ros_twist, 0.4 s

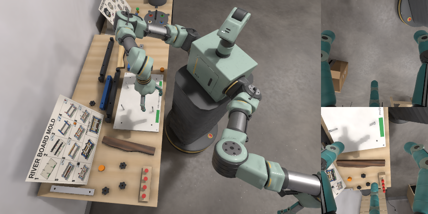R 417 -48 306, 0 0 -100, -25 97 0, 117, tips 0 -67 148, 57 33 149, -57 33 149. L 186 580 312, 0 0 -100, 0 -100 0, 142, tips 0 82 147, 71 -41 147, -71 -41 147. Base. Camera 564 320 1002, -22 -37 -90, -84 54 -1

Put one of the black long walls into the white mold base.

right_twist: {linear: {x: 0.075, y: -0.173, z: -0.094}, angular: {x: 0.01, y: -0.02, z: 0.41}}
right_gripper: {position: 0.102}
right_thumb: {thumb_x: 0.000, thumb_y: 0.007, thumb_z: -0.007}
right_index: {index_x: 0.010, index_y: 0.007, index_z: -0.011}
right_middle: {middle_x: -0.010, middle_y: 0.007, middle_z: -0.011}
left_twist: {linear: {x: 0.000, y: 0.000, z: 0.000}, angular: {x: 0.00, y: 0.00, z: 0.00}}
left_gripper: {position: 0.142}
left_thumb: {thumb_x: 0.000, thumb_y: 0.000, thumb_z: 0.000}
left_index: {index_x: 0.000, index_y: 0.000, index_z: 0.000}
left_middle: {middle_x: 0.000, middle_y: 0.000, middle_z: 0.000}
cmd_vel: {linear: {x: 0.000, y: 0.000}, angular: {z: 0.000}}
